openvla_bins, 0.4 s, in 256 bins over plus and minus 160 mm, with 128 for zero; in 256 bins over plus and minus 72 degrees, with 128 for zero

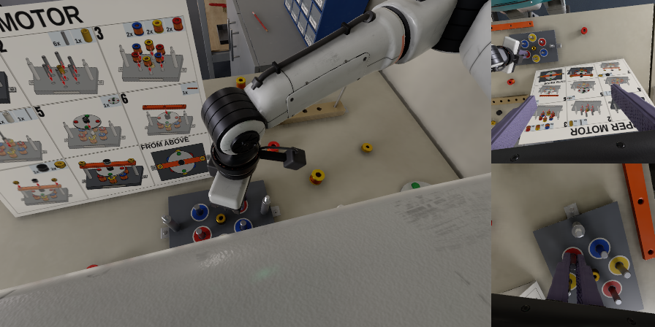R -12 80 484, 1 50 87, -29 83 -48, 10. L -262 -164 128, 0 50 87, -97 21 -12, 128. Base. Head -14 60. Camera 510, 0 -50 -87

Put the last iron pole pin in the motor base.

128 131 134 128 128 128 0 128 128 128 128 128 128 255 128 128 128 128 128
